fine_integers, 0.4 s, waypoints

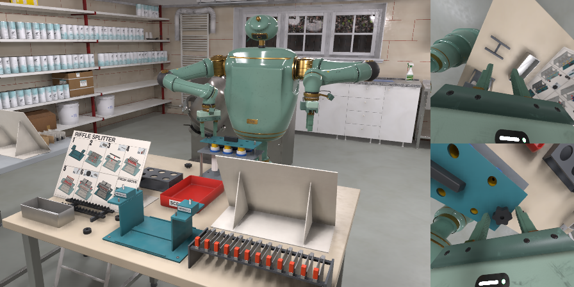R 327 -165 209, 0 1 -100, 73 -68 -1, 55. L 342 324 299, 0 0 -100, 96 30 0, 40. Base. Camera 1939 570 663, -88 -38 -27, -40 92 1
32682,-16529,20901,-28729,-12524,-64,5528,34172,32436,29863,-18618,-25267,38,3958,0,0,0

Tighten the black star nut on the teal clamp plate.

32704,-16497,20945,-26818,-16219,-38,5528,34172,32436,29866,-18619,-25267,38,3958,0,2,0
